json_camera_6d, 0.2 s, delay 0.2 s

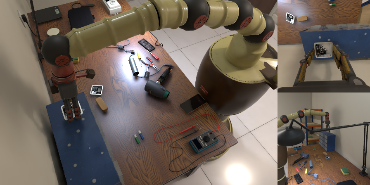R -249 60 757, -14 61 78, 44 74 -50, 66. Camera 1020, 1 -57 -82
{"arm": {"position": [-0.249, 0.060, 0.757], "rotation": [0.887, -0.273, 0.372, 0.440, 0.743, -0.505], "gripper": 0.066}}

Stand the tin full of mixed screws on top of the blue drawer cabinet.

{"arm": {"position": [-0.260, 0.073, 0.766], "rotation": [0.887, -0.267, 0.376, 0.438, 0.744, -0.505], "gripper": 0.057}}
